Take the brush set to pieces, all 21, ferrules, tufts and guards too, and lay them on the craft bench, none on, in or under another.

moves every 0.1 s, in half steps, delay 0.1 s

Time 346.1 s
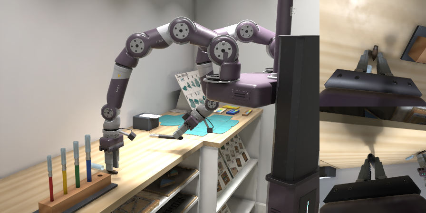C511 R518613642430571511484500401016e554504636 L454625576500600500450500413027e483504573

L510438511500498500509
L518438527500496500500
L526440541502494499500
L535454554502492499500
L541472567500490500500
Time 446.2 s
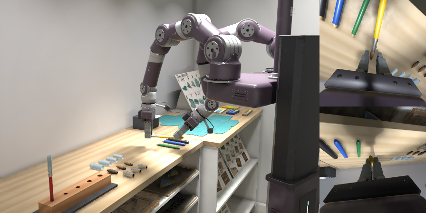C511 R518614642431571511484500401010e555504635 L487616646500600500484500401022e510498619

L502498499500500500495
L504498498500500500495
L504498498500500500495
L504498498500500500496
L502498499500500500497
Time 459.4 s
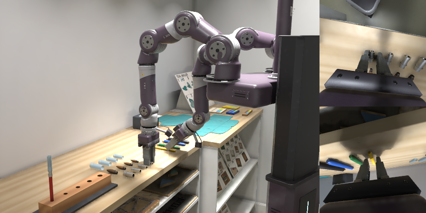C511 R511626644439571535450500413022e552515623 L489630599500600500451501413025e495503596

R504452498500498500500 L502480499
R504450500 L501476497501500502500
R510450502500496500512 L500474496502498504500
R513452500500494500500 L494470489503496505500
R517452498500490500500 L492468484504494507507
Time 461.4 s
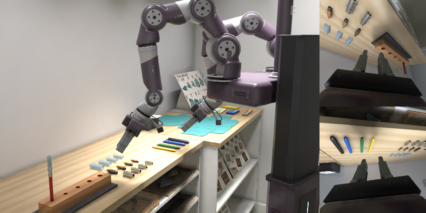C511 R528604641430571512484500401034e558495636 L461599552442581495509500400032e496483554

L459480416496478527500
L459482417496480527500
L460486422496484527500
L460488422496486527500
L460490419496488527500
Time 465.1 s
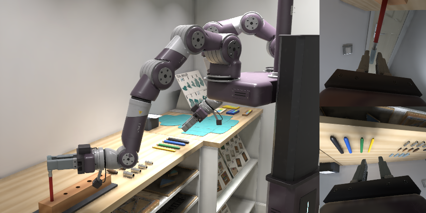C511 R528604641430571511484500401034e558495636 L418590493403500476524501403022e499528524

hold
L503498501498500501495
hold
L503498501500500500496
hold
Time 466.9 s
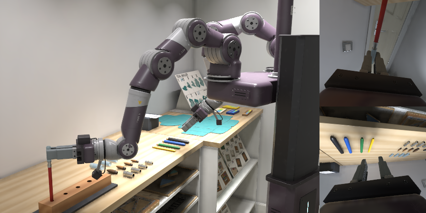C511 R528604641430571511484500401034e558495636 L418581493403500476524500403013e499518524

L506474511504502498500
L510482520506502495500
L517492534510504493500
L521498545512504489500
L526500559515506485500
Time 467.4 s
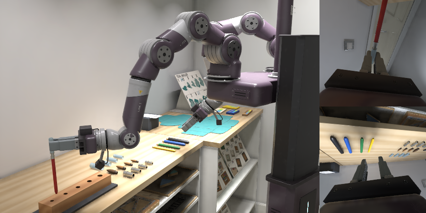C511 R528604641430571511484500401034e558495636 L420578499403506478523505403013e498509526

L531502569518506482500
L535504581519506481500
L538506591522506477500
L542506598520506474500
L545506600518506473500
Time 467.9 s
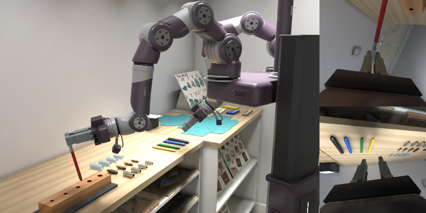C511 R528604641430571511484500401034e558495636 L429579519405527485520517404013e498494536

L547508604518506473500
L544510603516506474500
L544516603512508471500
L543520601511510469500
L544524603511510469500
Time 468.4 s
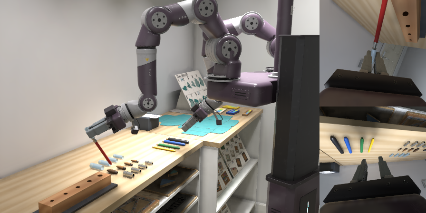C511 R528604641430571511484500401034e558495636 L441582546415552495521524405013e498483552

L547528604509512470500
L551530607508514471500
L551532607505516470500
L552534606504518469500
L555534607504520469500
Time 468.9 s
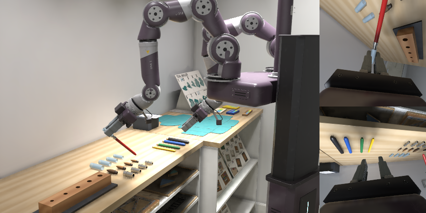C511 R528604641430571511484500401034e558495636 L453590574431572507516525405013e498479571

L555534607504522469500
L554532605502522470500
L554530605500522469500
L554530605496522471500
L555532602493522470500
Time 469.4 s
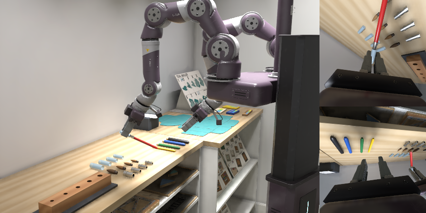C511 R528604641430571511484500401034e558495636 L466600601456588518505522403013e501480589

L557534601492522471500
L554532600490520472500
L551530598488518472500
L546528593487516475500
L542526586486514478500
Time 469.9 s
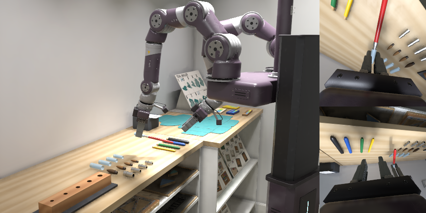C511 R528604641430571511484500401034e558495636 L479609627483598514493512401013e505487608

L539522579484512481500
L535518567485510485500
L528514551489506488500
Re499500503 L521510536493504490500e514532518
L515506524
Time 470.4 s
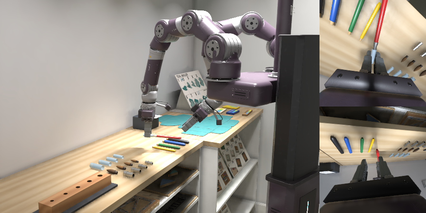C511 R528604641430571511484500401034e558495636 L488614644498600501485501401013e510496619

L511504512498502496500
hold
hold
hold
hold
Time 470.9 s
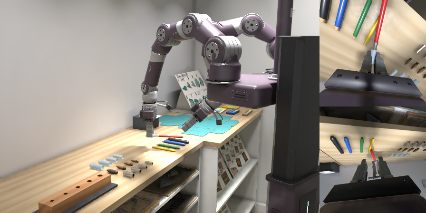C511 R528604641430571511484500401034e558495636 L489615647501600500484500401013e511497619

R498504501
R492510502
R483518502
R474524502
R471528501
R472526503
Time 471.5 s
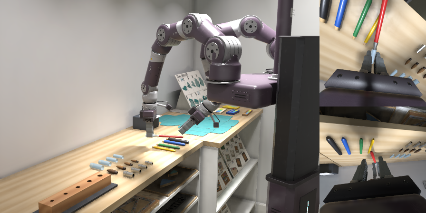C511 R523609641430571511484500401034e556500636 L489615647501600500484500401013e511497619

R479520502
R488514502
R496506500
hold
hold
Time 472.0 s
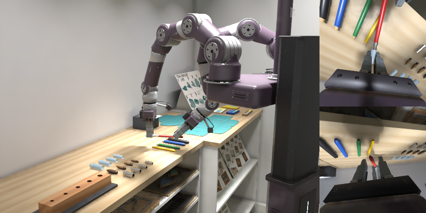C511 R518613642430571511484500401034e555503636 L489615647501600500484500401013e511497619

R502498499500500500466
hold
hold
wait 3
L500498500
L498498501
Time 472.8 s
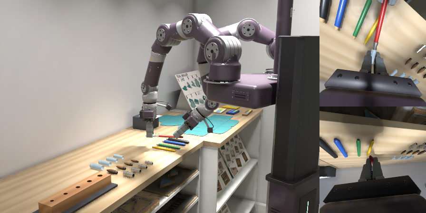C511 R518613642430571511484500401008e555503636 L489615647501600500484500401013e511497619

L496498500
L492498502
L488498502
L489498501
L488498502
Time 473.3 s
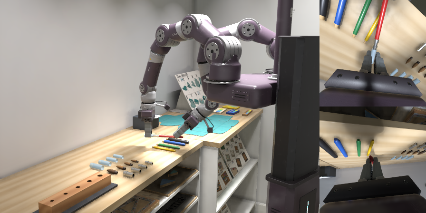C511 R518613642430571511484500401008e555503636 L487615647501600500484500401013e510498619

L484498504
L479498504
L477498503
L472498503
L471498504
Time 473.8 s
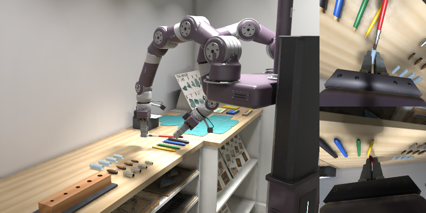C511 R518613642430571511484500401008e555503636 L481615648501600500484500401013e507501618

L479496502
hold
L500496500
R504498500
hold
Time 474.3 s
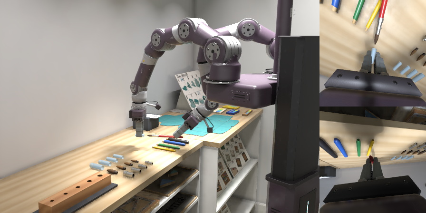C511 R518613642430571511484500401008e555503636 L477615649501600500484500401013e505502618

hold
L494502489498506501500
L483504475500514500500
L469508457500522500500
L458514445500530500500
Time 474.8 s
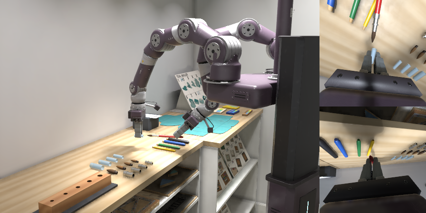C511 R519613642430571511484500401008e555503636 L474616645501600500478500403013e503503615

L452522437501534502500
L453528439501532502500
L464534451499526503500
L476536467499518503500
L489534483
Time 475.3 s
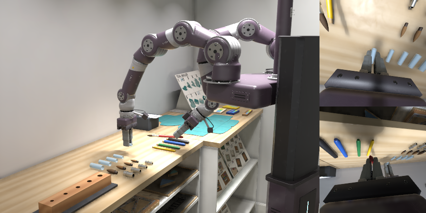C511 R518613642430571511484500401008e555503636 L462624631501600500452500412013e495510607

L497530495
L502522499
L501516502
L501510502
L503506501
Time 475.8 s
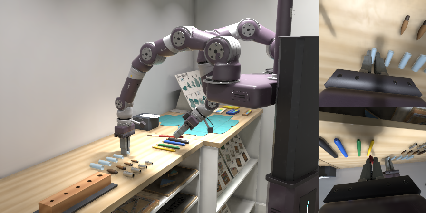C511 R518613642430571511484500401008e555503636 L461631630500600500451500413013e495517606

hold
hold
hold
L502498499500502500515
L502498499500502500512
hold
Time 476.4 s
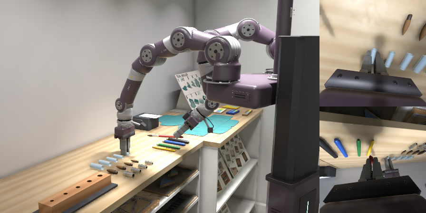C511 R518613642430571511484500401008e555503636 L461631630500600500450500413027e495517606

hold
hold
hold
L504488500
L504478500
